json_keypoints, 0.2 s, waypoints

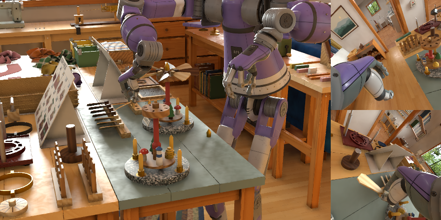R 471 -166 198, -19 -3 -98, 11 -99 1, 0, tips 15 36 124, 16 56 125, 6 44 63, -10 42 56. L 517 324 327, 1 -2 -100, -94 34 -2, 44, tips 15 -17 124, 23 -76 125, 7 -76 125, -10 -40 66. Base. Camera 1581 1000 701, -70 -63 -32, -67 75 -2
{"right": {"points": [494.0, -161.8, 315.4, 470.4, -155.7, 197.5, 472.5, -175.6, 197.7], "thumb": [14.6, 35.6, 123.6], "index": [16.1, 56.1, 125.1], "middle": [6.3, 44.1, 63.3], "ring": [-10.1, 42.4, 55.9]}, "left": {"points": [515.6, 325.6, 446.7, 487.2, 334.6, 326.1, 547.4, 312.9, 327.3], "thumb": [15.1, -17.3, 124.0], "index": [23.5, -76.2, 124.9], "middle": [6.5, -76.4, 124.9], "ring": [-9.9, -40.2, 65.5]}, "base": [0.0, 0.0, 0.000]}

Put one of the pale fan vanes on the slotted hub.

{"right": {"points": [512.8, -108.3, 358.5, 489.3, -110.0, 240.4, 497.8, -128.6, 240.8], "thumb": [18.0, 60.1, 113.0], "index": [21.2, 30.5, 112.5], "middle": [6.3, 44.9, 62.8], "ring": [-10.1, 43.1, 55.2]}, "left": {"points": [515.4, 325.5, 447.3, 487.0, 334.6, 326.7, 547.2, 312.9, 328.0], "thumb": [14.9, -17.4, 124.0], "ring": [-9.9, -40.3, 65.3]}}
